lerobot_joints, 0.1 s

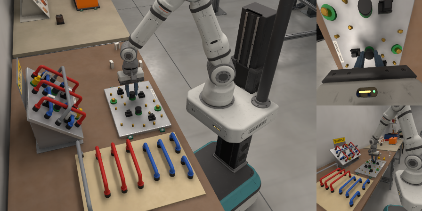R joints 37 17 127 0 37 -107, 379 -241 41, 0 0 -100, 94 -33 0, 27. Torso joints 453. Base. Camera 1025 783 978, -47 -60 -64, -79 62 0
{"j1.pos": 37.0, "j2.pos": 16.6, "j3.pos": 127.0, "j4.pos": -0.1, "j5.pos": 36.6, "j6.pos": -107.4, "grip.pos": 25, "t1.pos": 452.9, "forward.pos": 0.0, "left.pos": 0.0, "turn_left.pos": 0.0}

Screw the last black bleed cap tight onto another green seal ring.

{"j1.pos": 36.9, "j2.pos": 16.7, "j3.pos": 127.1, "j4.pos": 0.1, "j5.pos": 36.5, "j6.pos": -80.0, "grip.pos": 0, "t1.pos": 452.7, "forward.pos": 0.0, "left.pos": 0.0, "turn_left.pos": 0.0}
